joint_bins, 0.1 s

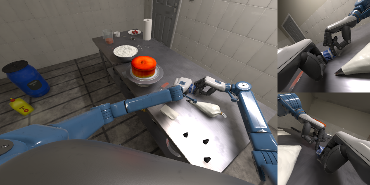R joints 34 32 -16 67 106 -76 -67, 801 -268 19, 4 61 -79, 39 72 57, 0, tips 30 62 114, 27 57 172, 9 62 105, -14 57 94, -32 55 85. L joints 42 9 -64 93 -4 -57 60, 784 -203 16, 37 -27 -89, -86 25 -44, 0, tips 30 -62 114, 25 -66 176, 8 -62 105, -14 -57 94, -31 -55 84. Torso joints 383. Camera 134 16 654, 65 16 -75, 23 -97 0

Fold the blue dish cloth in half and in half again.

128 128 128 129 128 128 129 0 128 128 128 128 128 128 128 128 128 128 128 128 128 128 128 128 128 128 128 128 128 128 0 128 128 128 128 127 128 128 128 128 128 128 128 128 128 128 128
